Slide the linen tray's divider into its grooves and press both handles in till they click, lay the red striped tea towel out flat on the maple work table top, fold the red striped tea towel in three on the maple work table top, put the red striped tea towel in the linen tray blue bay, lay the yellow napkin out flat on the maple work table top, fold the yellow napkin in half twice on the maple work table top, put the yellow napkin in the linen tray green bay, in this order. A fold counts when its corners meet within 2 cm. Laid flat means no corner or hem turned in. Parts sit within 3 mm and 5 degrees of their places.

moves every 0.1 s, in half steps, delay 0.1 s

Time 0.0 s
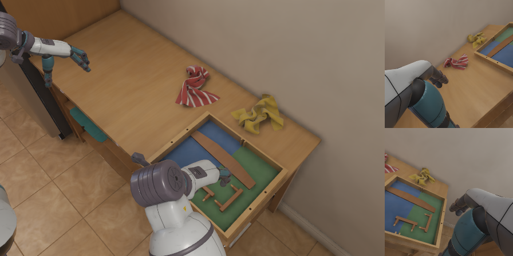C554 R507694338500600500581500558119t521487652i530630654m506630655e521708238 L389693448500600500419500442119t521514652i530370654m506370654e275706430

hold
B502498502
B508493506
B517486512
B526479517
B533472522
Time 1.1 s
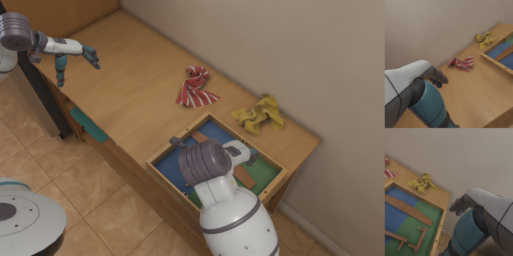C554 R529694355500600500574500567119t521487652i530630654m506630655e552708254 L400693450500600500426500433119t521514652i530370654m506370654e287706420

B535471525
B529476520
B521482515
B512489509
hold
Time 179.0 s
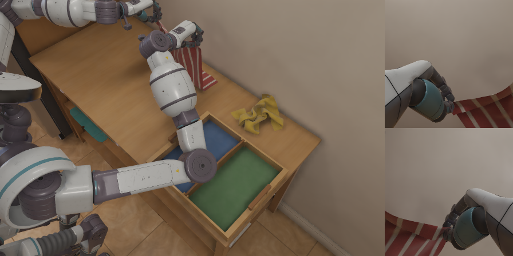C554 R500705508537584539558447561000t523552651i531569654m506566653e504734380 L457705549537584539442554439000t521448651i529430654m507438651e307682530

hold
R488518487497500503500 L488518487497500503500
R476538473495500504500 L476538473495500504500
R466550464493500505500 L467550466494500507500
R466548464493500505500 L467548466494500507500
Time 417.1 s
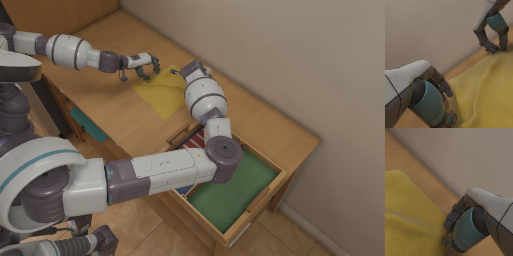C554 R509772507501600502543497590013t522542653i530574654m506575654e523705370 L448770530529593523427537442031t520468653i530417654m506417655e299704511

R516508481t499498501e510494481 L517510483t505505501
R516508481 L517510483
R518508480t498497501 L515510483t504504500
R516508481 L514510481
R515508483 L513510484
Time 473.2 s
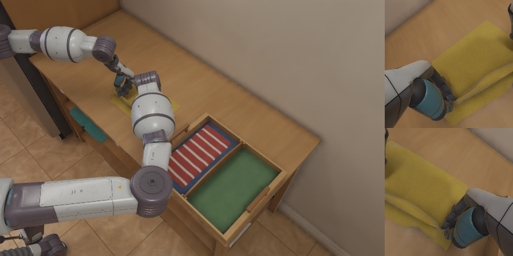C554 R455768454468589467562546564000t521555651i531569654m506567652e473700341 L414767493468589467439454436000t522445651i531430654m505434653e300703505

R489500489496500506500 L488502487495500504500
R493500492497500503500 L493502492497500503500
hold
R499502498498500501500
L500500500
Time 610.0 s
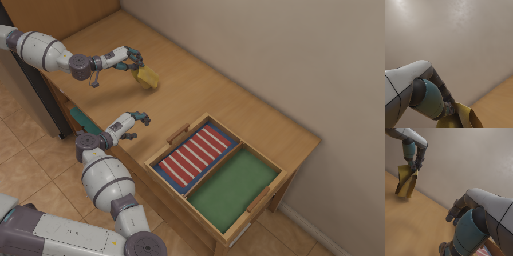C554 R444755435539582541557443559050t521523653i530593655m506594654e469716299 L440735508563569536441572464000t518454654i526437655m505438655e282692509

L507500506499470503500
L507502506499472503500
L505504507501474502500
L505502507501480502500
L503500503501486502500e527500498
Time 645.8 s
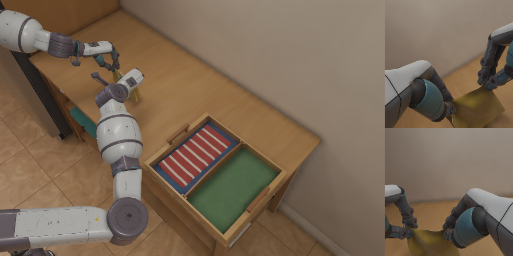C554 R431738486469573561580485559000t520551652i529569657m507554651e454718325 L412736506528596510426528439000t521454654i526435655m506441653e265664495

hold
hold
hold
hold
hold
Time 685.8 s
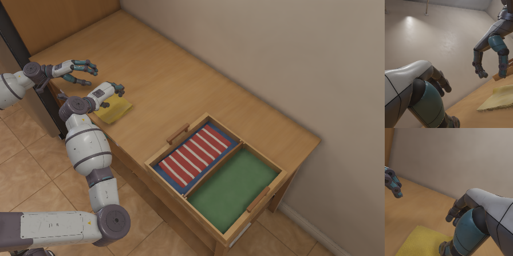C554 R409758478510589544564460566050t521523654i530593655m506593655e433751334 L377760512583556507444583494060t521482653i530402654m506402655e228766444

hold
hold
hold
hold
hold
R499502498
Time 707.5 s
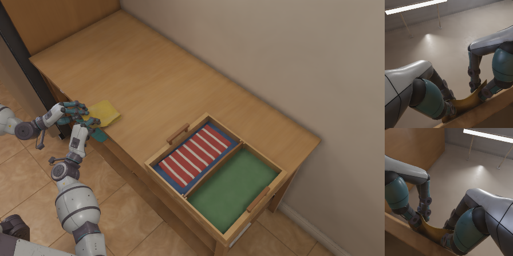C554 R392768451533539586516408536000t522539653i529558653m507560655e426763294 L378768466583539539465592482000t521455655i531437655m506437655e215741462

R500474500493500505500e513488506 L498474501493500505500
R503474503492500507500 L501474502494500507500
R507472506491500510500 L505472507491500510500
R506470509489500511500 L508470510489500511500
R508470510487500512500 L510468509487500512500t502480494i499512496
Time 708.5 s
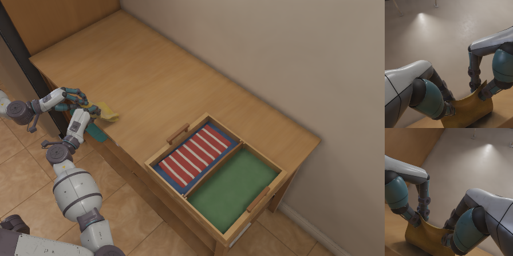C554 R395754455524559577531420551000t522539653i529558653m507560655e434755300 L380755469575559530450580466000t520456655i529438655m506437655e215729470

R507476508488500509500 L506478509489500511500t503474492i500513495m500507497
R504484505492500507500 L504484505494500507500t503476493i500512496
L501492502497500503500t502478493i499510496m500506497
Lt502480494i499509497m501505497
hold
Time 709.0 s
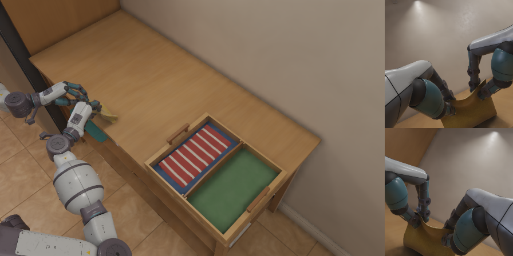C554 R396751456520566573536426557000t522539653i529558653m507560655e438751304 L381751470571566525445574461000t521455655i531437655m506437655e217723473

Li498510496
hold
hold
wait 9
R503496503498500501500 L503496503499500503500
R507490506495500504500 L507490506495500504500
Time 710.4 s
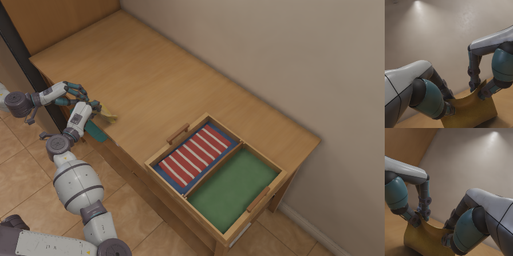C554 R396751456520565573536426557000t522539653i529558653m507560655e438751304 L381751470571566525445574461000t520455655i530436655m506436655e217723473

R513480510490500508500 L513480510492500507500t502481494i499512496
R515476511487500512500e524466523 L516474513489500511500t502482495i499511496
R519470514486500514500 L519470514486500512500t502481494i499512496
R519470516486500514500 L519468516484500515500t502478493i499513495m500506497
R520468518486500512500 L519468516484500515500t503475492i499515495m500507497
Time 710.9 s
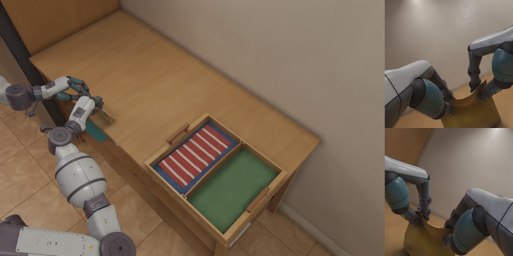C554 R399746458515572568541433562000t522539653i529558653m507560655e442746309 L384747472566572520441567455000t520455655i530436655m506436655e220719477

R519468516484500513500 L519466516486500514500t503472490i499515494m500508496
R524466516484500515500e528452527 L521468515486500514500t504470489i499516493m501509496
R530464516484500515500 L528464517486500514500t504468488i498519492m501509495e540462529
R543460517486500512500 L542460518486500514500i497518492
R554458517486500512500 L553456520486500514500
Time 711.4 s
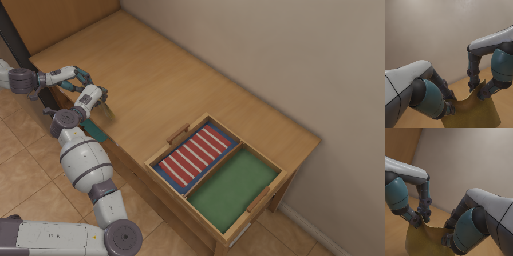C554 R404739462506581558549447569000t522539653i529558653m507560655e448735316 L389739476557582511433553448000t521455655i533437655m506436655e228710484

R562454516486500514500 L561454519486500514500
R567454516486500514500e528436506 L566452519486500514500i499519492
R569454517486500514500 L569452517486500512500
R571454517487500512500 L569454517487500512500
R570460513490500508500 L568460514490500508500e582474517
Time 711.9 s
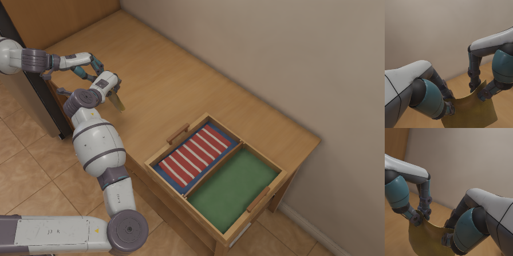C554 R419728466497588548554462575000t522539653i529558653m507560655e455721318 L404728480547588500428538442000t520454655i531436655m506437655e247704491

R569462511494500507500 L569464511494500507500
R570464508 L568466509497500503500
R572466508497500503500 L570470508
R572472508e512468493 L568472509498500501500t504472490i498517493m501508496
R568474507498500501500 L562476510t503474491i498516494
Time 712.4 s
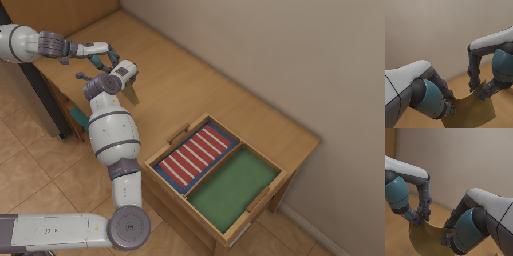C554 R436719468491590542556469577000t522539653i529558653m507560655e458712318 L421719482542591495426531441000t520454655i531437655m506437655e267699494

R553482504 L548480507t504471490i497517493e550484501
R534486504 L531486503500498500500t504469488i497518492m500509495
R515492500500500500500 L514490503
R504496500 Lt505468488
Lm501509496
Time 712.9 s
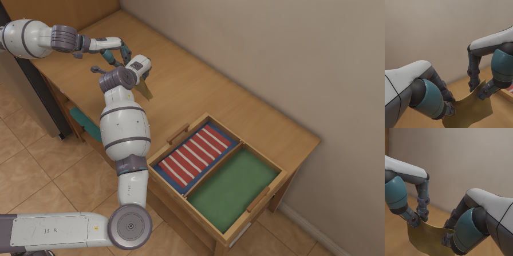C554 R448715470491591541556470577000t522539653i529558653m507560655e460707318 L432715484541591494426529440000t520456655i530438654m505437655e279697494

L498502501
hold
hold
hold
hold
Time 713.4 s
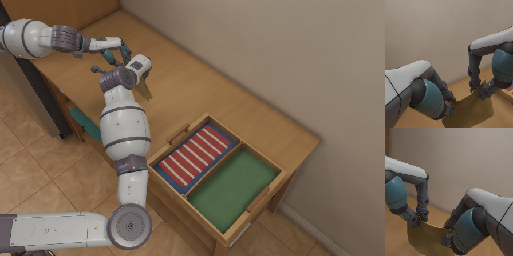C554 R448715470491591541556470577000t522539653i529558653m507560655e460707318 L432715484541591494426529440000t520456655i531439654m505437655e279697494

hold
hold
hold
hold
hold
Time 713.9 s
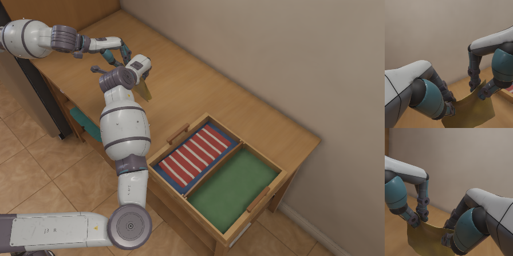C554 R448715470491591541556470577000t522539653i529558653m507560655e460707318 L432715484541591494426530440000t520456655i531439654m505437655e279697494

hold
hold
hold
hold
hold
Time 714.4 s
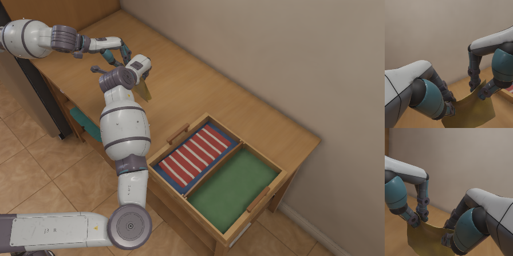C554 R448715470491591541556470577000t522539653i529558653m507560655e460707318 L432715484541591494426529440000t520456655i531439654m505437655e279697494

hold
hold
hold
hold
hold
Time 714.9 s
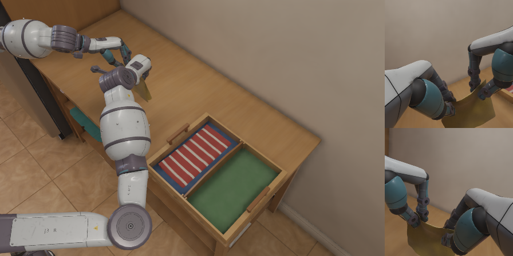C554 R448715470491591541556470577000t522539653i529558653m507560655e460707318 L432715484541591494426529440000t520456655i531439654m505437655e279697494

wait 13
B500499500
B500497500
B501494500
B501491500
B501489500
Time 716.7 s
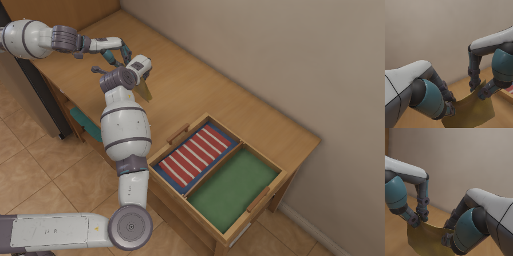C554 R449715469491591541556470577000t522539653i529558653m507560655e461707317 L433715483541591494426530440000t520456655i531439654m505437655e279697493

B501486500
B501483500
B502481500
B502478500
B502476500
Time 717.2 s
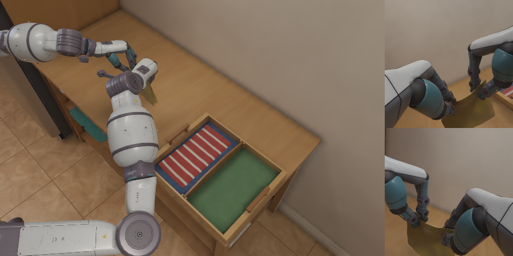C554 R455715464491591541556470577000t522539653i529558653m507560655e466707312 L440715478541591494426530440000t520456655i531439654m505437655e285697489

B502473500
B502472500
B503470501
B503468501
B503465500
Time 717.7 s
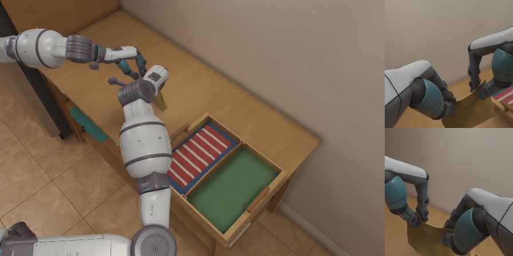C554 R466715455491591541556470577000t522539653i529558653m507560655e477707304 L450715469541591494426530440000t520456655i531439654m505437655e295697480

B503464500
Lt504469489m501508496 B503462500
B503461500
Lt504467488 B503460500
B503459500
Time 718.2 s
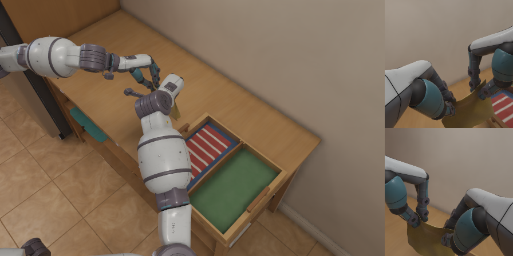C554 R481715443491591541556470577000t522539653i529558653m507560655e491707293 L465715457541591494426529440000t520456655i531439654m505437655e310697469

B503458501
B504457500
B504457500
L500500500t504469489 B504457500
B503457501
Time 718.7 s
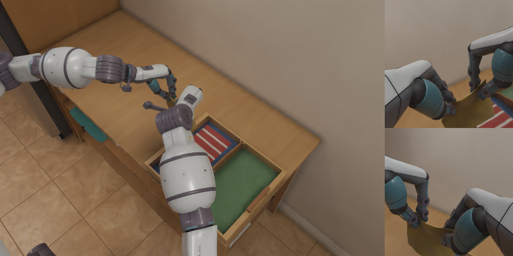C554 R497715430491591541556470577000t522539653i529558653m507560655e508707279 L482715444541591494426530440000t520456655i531439654m505437655e326697455

Lt504467488 B504456501
B504456500
Lt504469489 B504457500
Lt503476492i498511496m501506497 B503458500
B503458500
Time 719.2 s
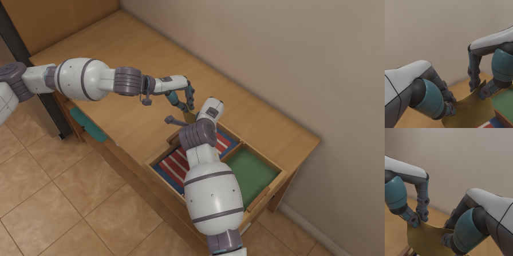C554 R514715417491591541556470578000t522539653i529558653m507560655e525707266 L499715431541591494426529439000t520456655i531439654m505437655e343697442

Lt503473491i498513495m501507497 B503459500
Lt504471490i499515494m501507496 B503460500
Lt504469489i499517493m501508496 B503462500
Lt505468488i499518492 B503463500
B503464501
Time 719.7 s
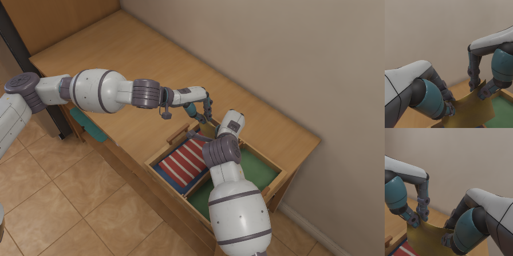C554 R530715404491591541556470578000t522539653i529558653m507560655e541707253 L514715418541591494426529439000t519455655i528437655m506437655e359697429

B503466501
Lt503470489i496517493 B503468500
Lt502477492i496512495m501506497 B503470500
Lt503477493 B502472500
Lt504474492i501515495 B502474500
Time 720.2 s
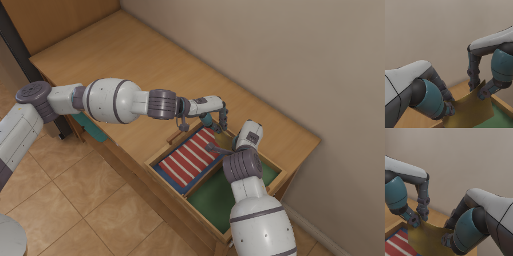C554 R542715394491591541556470578000t522539653i529558653m507560654e554707243 L527715408541591494426530439000t519456655i529437655m506437655e372697418

B502476500
B502478500
Lt504473490i500517493m500507496 B501481500
Lt504471489i500519492m500508496 B501484500
Lt504470488i499520492m500509496 B501487500
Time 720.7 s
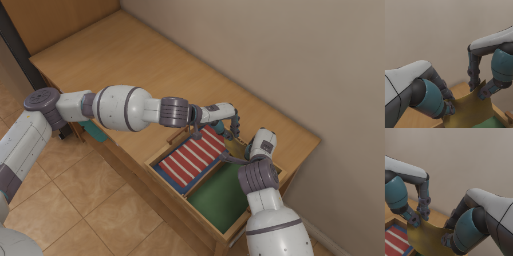C554 R551715387490591541556470578000t522539653i529558653m507560654e563707236 L536715401541591494426529439000t520454655i531436655m506437655e381697411

B501489500
B501492500
Li496517493 B501495500
hold
hold
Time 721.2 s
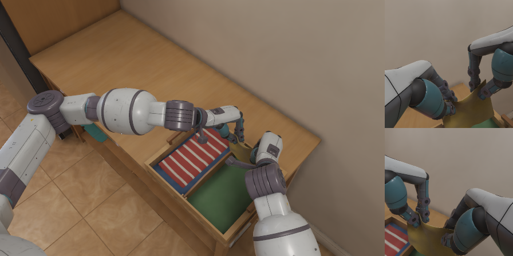C554 R555715384490591541556470578000t522539653i529558653m507560654e567707233 L539715398541591494426529439000t521455655i535439655m505438655e385697408

hold
Li492515494
hold
hold
Li500518493
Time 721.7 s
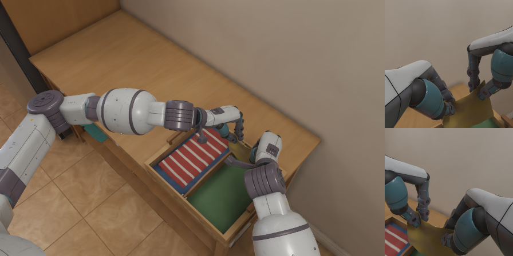C554 R554715385490591541556470578000t522539653i529558653m507560654e567707233 L539715398541591494426530439000t518454654i527437655m505438655e385697408

hold
hold
R500500500 L500500500
hold
hold
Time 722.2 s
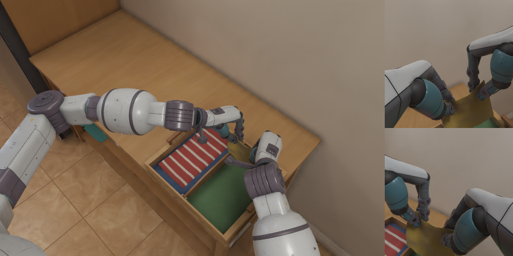C554 R554715385491591541556470578000t522539653i529558653m507560654e567707233 L539715398541591494426530439000t518454654i528437655m505438655e385697408

Lt505471490m501507496
hold
Lt506469489
Lm502508496
hold
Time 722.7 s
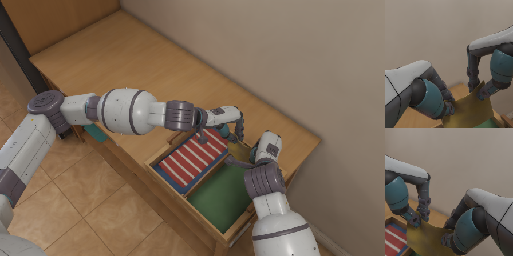C554 R554715385491591541556470578000t522539653i529558653m507560654e567707233 L539715398541591494426530439000t518454655i528437655m505438655e385697408

hold
hold
hold
hold
hold
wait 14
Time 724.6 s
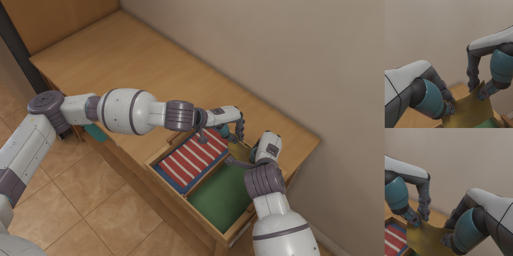C554 R554715385491591541556470578000t522539653i529558653m507560654e567707233 L539715398541591494426530439000t519454655i528437655m506437655e385697408

hold
hold
hold
hold
hold
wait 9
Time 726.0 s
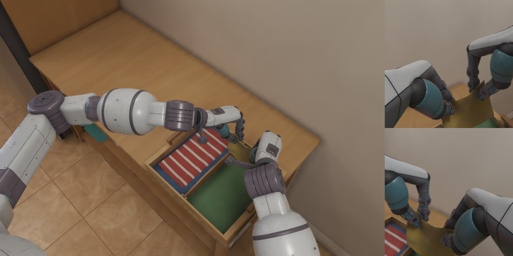C554 R554715385491591541556470578000t522539653i529558653m507560654e567707233 L539715398541591494426530439000t519454655i528437655m506437655e385697408

hold
hold
hold
hold
hold
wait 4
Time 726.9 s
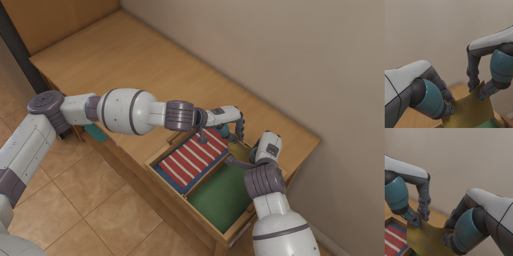C554 R554715385491591541556470578000t522539653i529558653m507560654e567707233 L539715398541591494426530439000t519454655i528437655m506437655e385697408

hold
R504506500 L503506501
R508516503502500499500 L508516503501500497500
R516530509503500497500 L516530507503500497500
R522542511503500497500 L523542510503500497500
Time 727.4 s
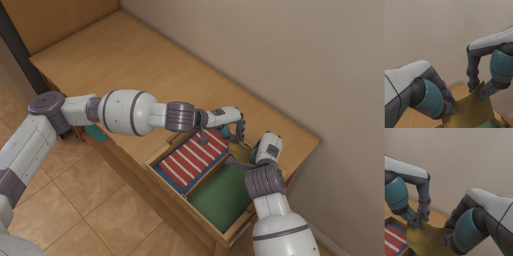C554 R556718386491590542555469577000t522539653i529558653m507560654e566709232 L540718399542590495427531440000t519454655i528437655m506437655e386699407

R527550513505500496500 L526550511505500496500t505472490i501517493m500507496
R526554511505500496500 L525552514505500496500t505475492i501515495m500506497
R523552510507500495500e493524492 L522552513507500495500t504473490i500516493m500507496e508528493
R519546510507500495500 L519546510506500493500t503475491i497515494
R516540507506500493500 L511542506506500493500t504473490
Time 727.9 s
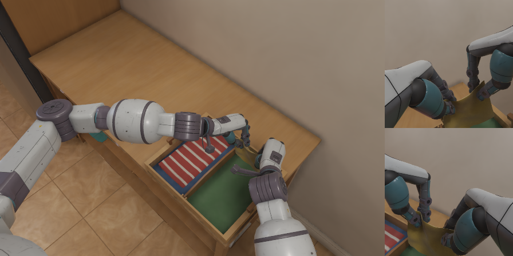C554 R561729388494589545554465576000t522539653i529558653m507560654e565714231 L546729402545589498427535441000t520453655i532437655m506437655e389705406

R509536505506500493500 L506536504506500493500t504472489i496517493m501508496
R503532503508500493500 L503532503508500493500t503478492i498513494m501506497
R503530501509500494500 L501532502508500493500t504476492i499515494
R501528497509500494500 L500530500506500493500t505473491i500516494m500507497
R498528494507500495500 L497526497506500493500t504474492i498514495e491522493
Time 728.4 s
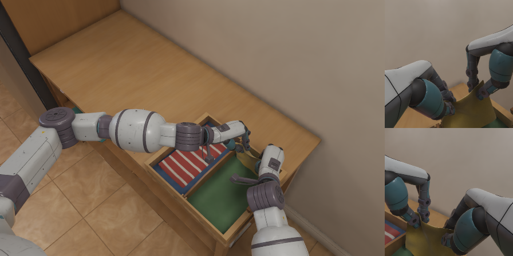C554 R563737390499586550552457574000t522539653i529558653m507560654e563721229 L548738403550587503429543443000t520455655i531439654m506438655e388713404

R491528488504500494500 L493526492506500493500t503481495i498509497m500504498
R486524486504500494500 L486524486t503483495
R482522481505500496500 L480524482503500497500t503481494
R479522480e493520477 L479520480505500496500t503483495
R477522475503500497500 L477524475
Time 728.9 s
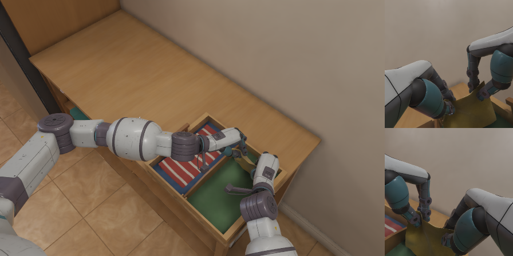C554 R560743387502584554550452572000t522539653i529558653m507560654e560727225 L545744400553584506431548445000t519453655i531436655m506437655e384719402

R475524471 L474524474t503482494
R475526469502500499500 L474524472502500499500t503483495e476518494
R473524470502500499500 L474524472
R473526470e491516471 L474528472502500499500t503481494i498512496m501506498
R472526473 L474526472t504478493i498514495m501506497
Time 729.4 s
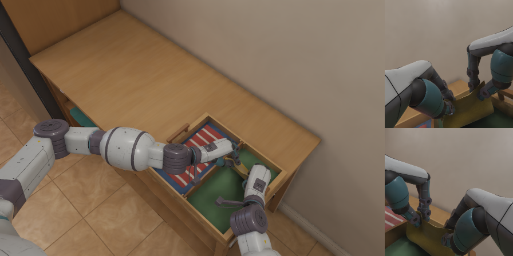C554 R554750380504583556549450571000t522539653i529558653m507560654e558733218 L539750393555583508432550446000t519453655i531436655m506437655e379724400

R474526474 L472528473t503483495i499510496m500505498
R474528474 L472528473
R477526475 L474528474e480516493
R477528475 L477526475t503482494i499512495
R478528477e491512478 L478528477t503484495i499511496
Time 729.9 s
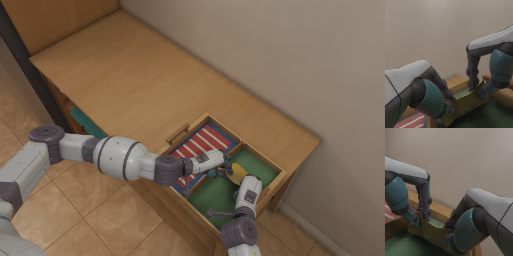C554 R548756373504583556549450571000t522539653i529558653m507560654e555737212 L532756386555583509432550446000t520453655i531436655m505437655e373729397

R478526478 L478528478t503482495i498512496
R480526478 L479526480t503484495i498511496
R481524480 L481524480498500501500
R484520483498500501500 L484520481
R486518486 L485518484498500501500e490504497
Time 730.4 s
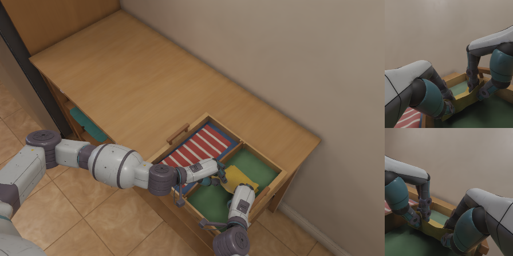C554 R542762368504583556549450571000t522539653i529558653m507560654e552741206 L527763381555583508432550446000t519453655i530436655m505437655e368734395

R489514489 L489514489
R493510492499500503500 L493510492499500503500
R496506495
hold
hold
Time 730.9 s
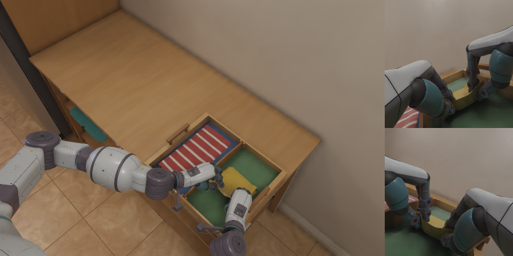C554 R540765366503584555550451572000t522539653i529558653m507560654e551742204 L525765379554584507432548445000t519453655i530436655m505437655e367735395

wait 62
Rt503529490i499483492 Lm501504498
R500498500t502522493i500491496m499497497 L498500501t503490496i500505498m501500498
Rt500510498i500507500m499508499 Lt502500498i500495499m501492499
Rt499502500i500515501m499513500 Lt502506499i500489500m500488500
Rt499499501i499517502m499514501 Lt502507500i500485501m500489501
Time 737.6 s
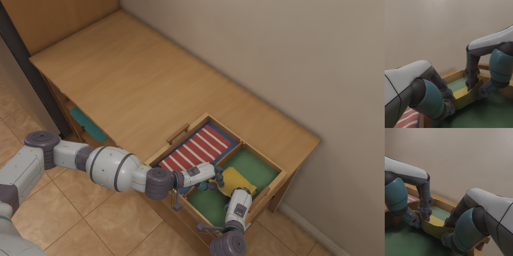C554 R540765366503584555550451572001t522543652i530563654m506565654e551742204 L525765379554584507432548445000t520453653i530434655m506433654e367734395

Ri500514500m499510501 Lt501507500i500491500
Ri500504500m500504500 Lt500503500i500498499m500498500
R499500498i500499499 Li500502499
Rm500499500
R499500498m500499500 L499498498t500499500i500501500
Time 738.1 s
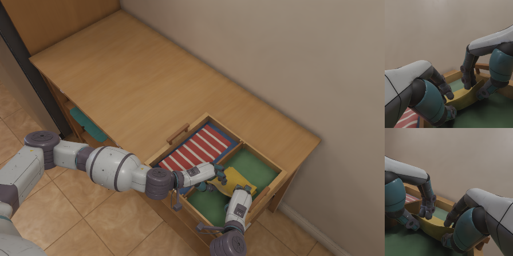C554 R540765365503584555550451572015t521540653i530576655m506576654e551742204 L525765379554584507432548445015t521460653i530424655m506424655e367734395

R499500498t500498500i500501500m500501500 L499498496t500502500i500498500m500498500
R497500497t500495500i500505500m500505500 L497498497t500505500i500494500m500494500
R496500495t500493500i500507500m500508500 L496500495t500507500i500492500m500493500
R496498495i500506500m500506500 L494498496t500506500m500494500
R495498493t500500499i500501500m501500500 L493498494t500501500i499500500m500499500
